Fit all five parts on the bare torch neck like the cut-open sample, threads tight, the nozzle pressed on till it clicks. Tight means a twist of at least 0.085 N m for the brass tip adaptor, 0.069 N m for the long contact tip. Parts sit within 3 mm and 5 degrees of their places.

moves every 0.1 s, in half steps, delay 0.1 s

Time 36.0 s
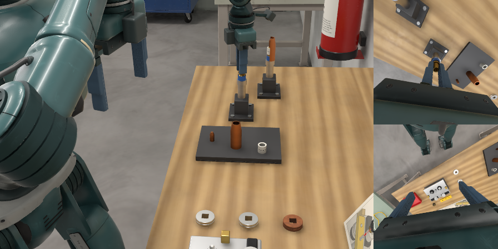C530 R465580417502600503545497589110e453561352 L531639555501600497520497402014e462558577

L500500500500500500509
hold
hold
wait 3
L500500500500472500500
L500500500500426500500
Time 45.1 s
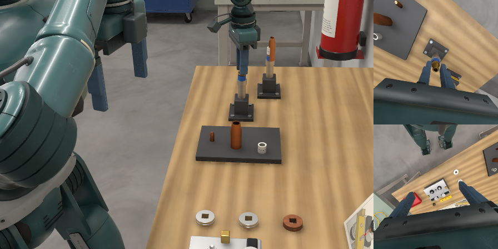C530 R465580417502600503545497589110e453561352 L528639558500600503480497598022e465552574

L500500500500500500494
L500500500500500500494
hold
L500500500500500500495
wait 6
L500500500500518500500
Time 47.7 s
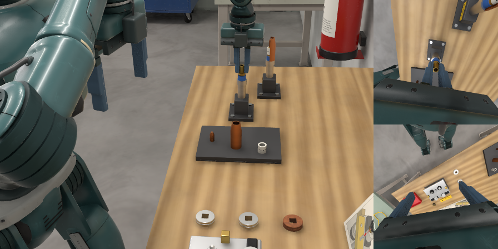C530 R465580417502600503545497589110e453561352 L532639557503600499594497466013e463558577

L500500500500578500500
L500500500500578500500
L500500500500580500500
L500500500501580498500
L500500500501580498500
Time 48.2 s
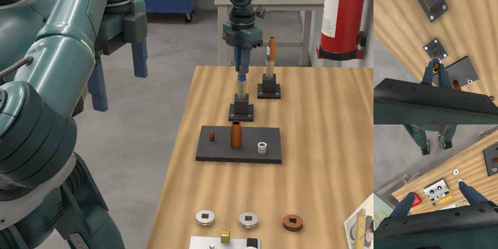C530 R465580417502600503545497589110e453561352 L532639555501600497546497411014e462559577

L500500500500562500500
L500500500500530500500
hold
hold
L500500500500500500514
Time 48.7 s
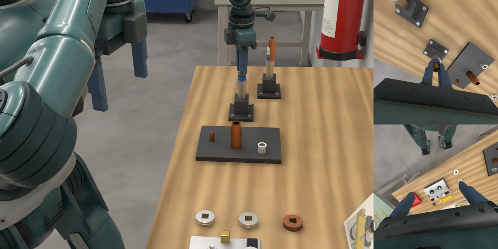C530 R465580417502600503545497589110e453561352 L532639555501600497520497402013e462559578

L500500500500500500509
hold
hold
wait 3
L500500500500474500500
L500500500500426500500
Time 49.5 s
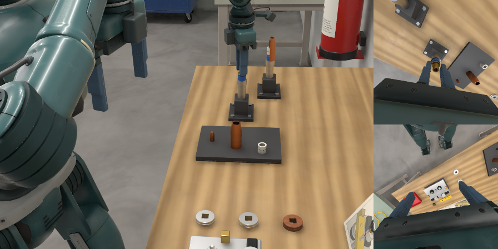C530 R465580417502600503545497589110e453561352 L532639555501600497527497404022e462559578

L500500500500392500500
L500500500500382500500
L502500501500382500500
L499500502500382500500
L499500502500380500500
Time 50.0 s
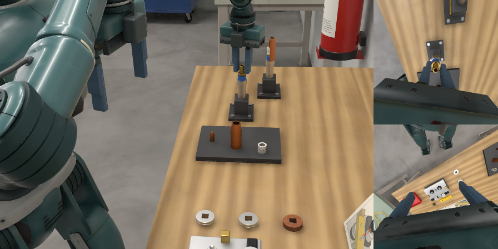C530 R465580417502600503545497589110e453561352 L532639557503600500597497477022e463558577

L500500500498380499500
L500500500498380499500
L500498500500380500500
L500500500500380500500
L501500498500380500500
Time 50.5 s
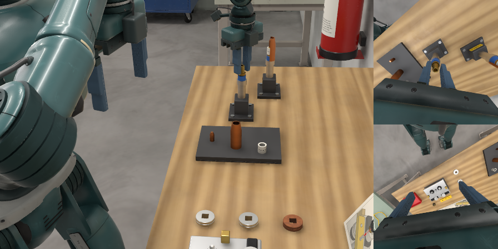C530 R465580417502600503545497589110e453561352 L530639559503600502562497578022e464555576

L501500498500382500500
L500500500500382500500
L499500502498408499500
L500500500498454499500
L498500499500488500500
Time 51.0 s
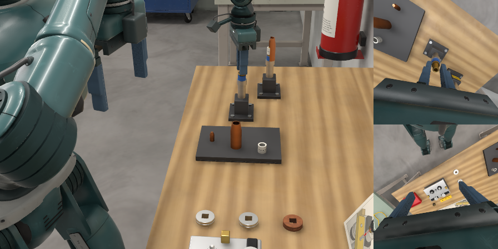C530 R465580417502600503545497589110e453561352 L528639558500600503481497598022e464553575

hold
L500500500
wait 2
L500500500500500500494
hold
L500500500500500500494
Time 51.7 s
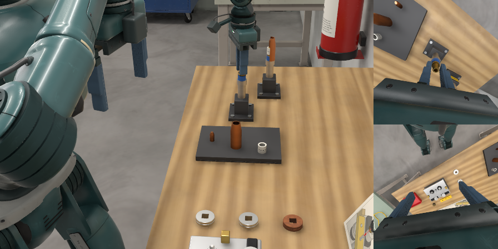C530 R465580417502600503545497589110e453561352 L528639558500600503480497598016e464553575

hold
L500500500500500500495
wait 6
L500500500500518500500
L500500500500550500500
L500500500500572500500
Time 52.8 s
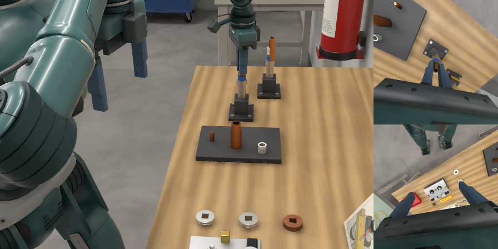C530 R465580417502600503545497589110e453561352 L528639558500600503490497599013e464553575

L500500500500578500500
L500500500500580500500
L500500500500580500500
L502500501502580501500
L502500501502580501500
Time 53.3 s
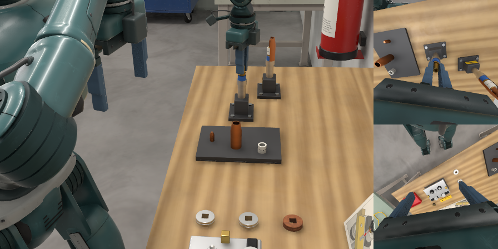C530 R465580417502600503545497589110e453561352 L529639559502600502560497580013e464556576

L502500501500580500500
L500500500500578500500
L500500500500578500500
L500500500500578500500
L500500500500580500500
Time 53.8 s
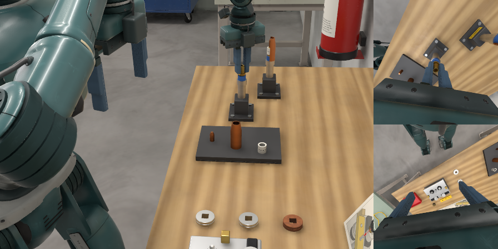C530 R465580417502600503545497589110e453561352 L531639558503600501598497518013e463557577

L500500500500580500500
L500500500500580500500
L500500500500578500500
L500500500500578500500
L500500500500578500500
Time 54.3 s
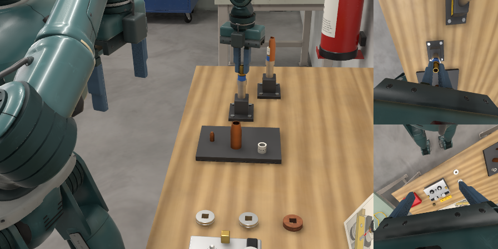C530 R465580417502600503545497589110e453561352 L532639557503600498584497446013e462559577

L500500500500580500500
L500500500500580500500
L500500500500580500500
L500500500500562500500
L500500500500528500500
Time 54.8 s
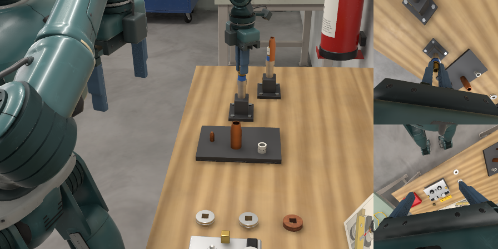C530 R465580417502600503545497589110e453561352 L532639555501600497526497404013e462560578

hold
hold
L500500500500500500514
L500500500500500500509
hold
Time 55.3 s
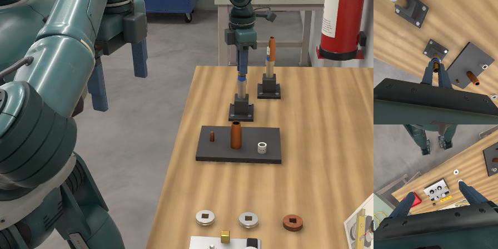C530 R465580417502600503545497589110e453561352 L532639555501600497519497402020e462560578

hold
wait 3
L500500500500474500500
L500500500500426500500
L500500500500392500500
L500500500500382500500
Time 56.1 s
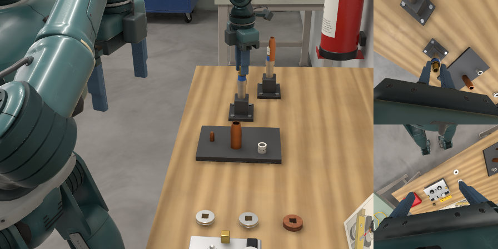C530 R465580417502600503545497589110e453561352 L532639556502600497553497415022e462559577

L500500500500382500500
L500500500498380499500
L500500500498382499500
L498500499500382500500
L500500500500382500500
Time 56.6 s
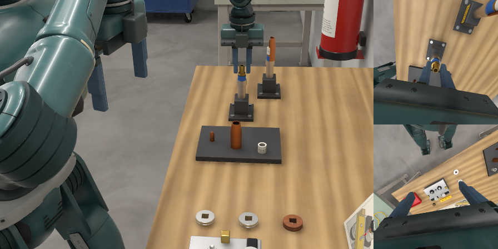C530 R465580417502600503545497589110e453561352 L531639558504600500599496511022e463557576

L500500500500380500500
L500498500500380500500
L500500500500382500500
L500500500498380499500
L500500500498380499500
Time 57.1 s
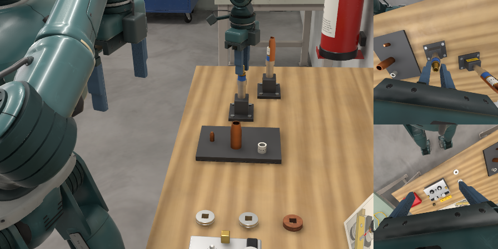C530 R465580417502600503545497589110e453561352 L529639558502600503534496594022e464554575

L500500500500406500500
L500500500500456500500
hold
hold
hold
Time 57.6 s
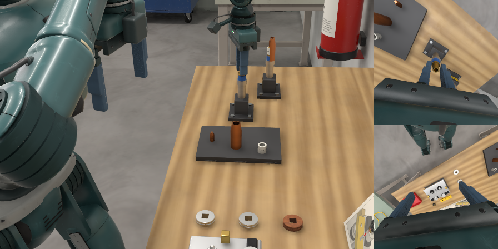C530 R465580417502600503545497589110e453561352 L528639558500600503480497598022e464553575

hold
L500500500500500500494
hold
L500500500500500500494
hold
L500500500500500500495
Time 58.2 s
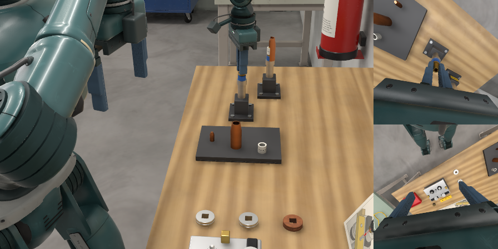C530 R465580417502600503545497589110e453561352 L528639558500600503480497598013e464553575

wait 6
L500500500500518500500
L500500500500550500500
L500500500500572500500
L500500500500580500500
L500500500502580501500
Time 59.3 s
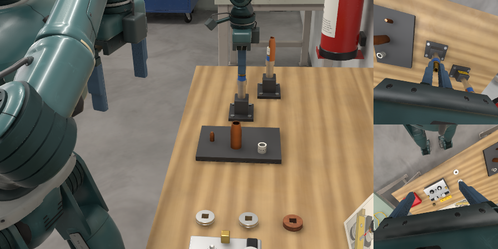C530 R465580417502600503545497589110e453561352 L529639558502600503527497596013e464555576

L500500500502580501500
L500500500500580500500
L500500500500578500500
L500500500500580500500
L500500500500578500500
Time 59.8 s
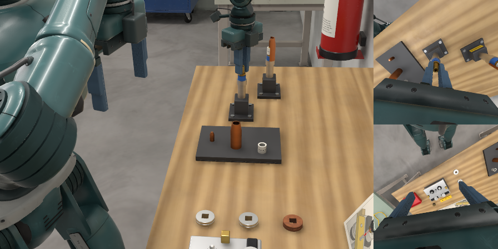C530 R465580417502600503545497589110e453561352 L530639559503600501585497553013e463556576

L500500500500580500500
L500500500500578500500
L500500500500580500500
L500500500500580500500
L500500500501578498500
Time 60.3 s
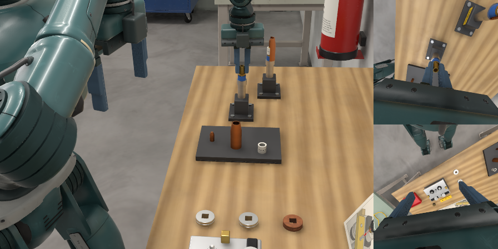C530 R465580417502600503545497589110e453561352 L532639557503600499598497480013e463558577

L500500500501580498500
L500500500502578501500
L500500500502578501500
L500500500500580500500
L500500500500580500500
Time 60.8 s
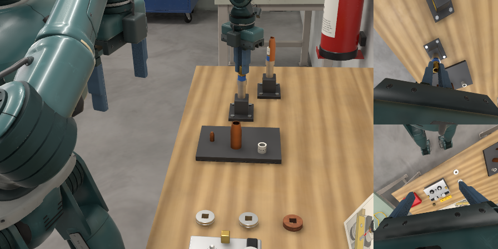C530 R465580417502600503545497589110e453561352 L532639556502600497559497419013e462559577

L500500500500580500500
L500500500500562500500
L500500500500530500500
hold
hold
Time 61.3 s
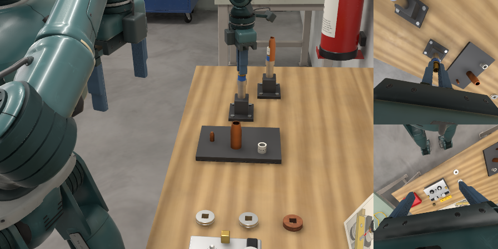C530 R465580417502600503545497589110e453561352 L532639555501600497519497402013e462560578

L500500500500500500514
L500500500500500500509
hold
hold
hold
L500500500500474500500
